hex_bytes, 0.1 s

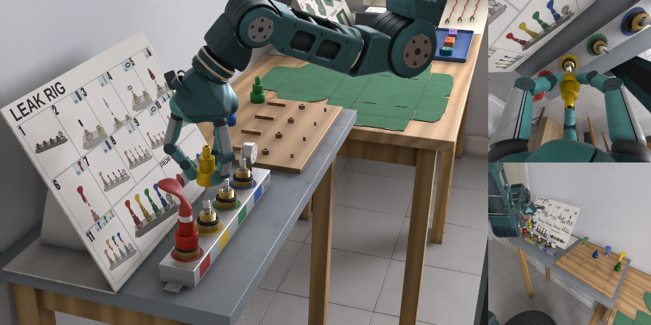R -59 486 989, 0 100 0, 99 -1 11, 28, tips 0 -21 152, 19 11 151, -21 12 152. Base. Camera 605, 0 43 90, 100 0 0

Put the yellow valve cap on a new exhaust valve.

7FB80380D8017FD7EBE8E800800800800800800800800800800800800
